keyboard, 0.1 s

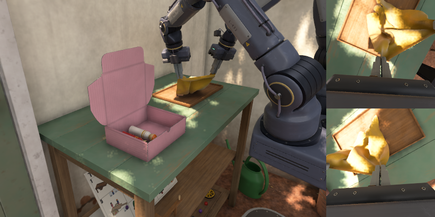R 233 289 1059, -27 94 21, 87 15 47, 2. L 74 294 1000, 20 97 16, 95 -15 -28, 2. Base. Camera 427, 0 41 91, 100 0 0

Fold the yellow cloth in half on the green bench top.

R> r1 x2 L> d1 r2 q1 x2
